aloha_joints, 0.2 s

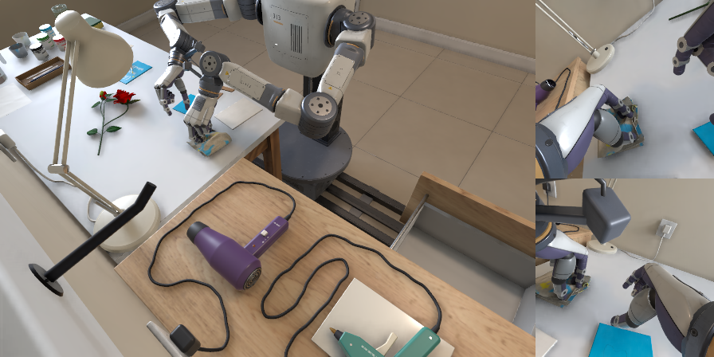R joints 76 60 -77 127 -143 53 -95, 559 -131 804, 31 42 -85, 94 0 34, 42, tips 12 2 125, 15 75 125, 6 44 75, -10 40 66, -21 39 60. L joints 78 17 -73 101 42 -99 80, 573 -8 768, 2 -4 -100, -99 -12 -2, 29, tips 11 -13 125, 22 -52 126, 5 -60 125, -10 -43 56, -22 -42 51. Torso joints 441. Base. Camera 955 670 1445, -43 -45 -78, -65 76 -8
[1.360, 0.290, -1.269, 1.757, 0.738, -1.727, 1.395, 0.30, 0.011, -0.013, 0.125, 0.022, -0.052, 0.126, 0.005, -0.060, 0.125, -0.010, -0.043, 0.056, -0.022, -0.042, 0.051, 1.333, 1.045, -1.344, 2.208, -2.504, 0.930, -1.658, 0.44, 0.012, 0.002, 0.125, 0.015, 0.075, 0.125, 0.006, 0.044, 0.075, -0.010, 0.040, 0.066, -0.021, 0.039, 0.060, 0.441, 0.000, 0.000, 0.000]

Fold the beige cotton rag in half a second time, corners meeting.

[1.359, 0.290, -1.270, 1.757, 0.736, -1.726, 1.395, 0.33, 0.011, -0.012, 0.125, 0.021, -0.055, 0.127, 0.005, -0.063, 0.125, -0.010, -0.042, 0.056, -0.021, -0.041, 0.052, 1.333, 1.044, -1.344, 2.208, -2.504, 0.930, -1.659, 0.44, 0.011, 0.003, 0.125, 0.015, 0.075, 0.125, 0.005, 0.044, 0.074, -0.009, 0.040, 0.066, -0.021, 0.039, 0.059, 0.441, 0.000, 0.000, 0.000]
